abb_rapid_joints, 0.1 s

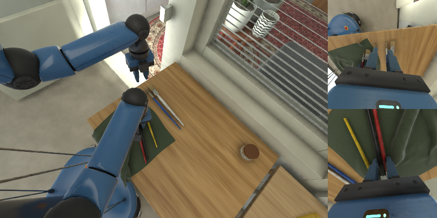R joints -34 9 75 0 -83 -32, 415 10 18, 1 0 -100, -91 41 0, 25. L joints -7 17 79 4 -97 -98, 536 147 108, -2 -6 -100, 96 -27 0, 28. Torso joints 785. Base. Camera 293 -200 679, 35 27 -90, 76 -65 9
T_ROB_R: MoveAbsJ [-34.0,8.6,74.6,-0.1,-82.8,-31.9], vmax, fine, tool0;
T_ROB_R: g_MoveTo 24.7;
T_ROB_L: MoveAbsJ [-6.8,17.3,78.9,3.6,-96.6,-98.5], vmax, fine, tool0;
T_ROB_L: g_MoveTo 28.0;
Set_torso [785.1];
Set_base [0.0,0.0,0.0];

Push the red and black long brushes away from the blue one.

T_ROB_R: MoveAbsJ [-34.1,8.5,75.1,-0.1,-83.1,-31.8], vmax, fine, tool0;
T_ROB_R: g_MoveTo 21.0;
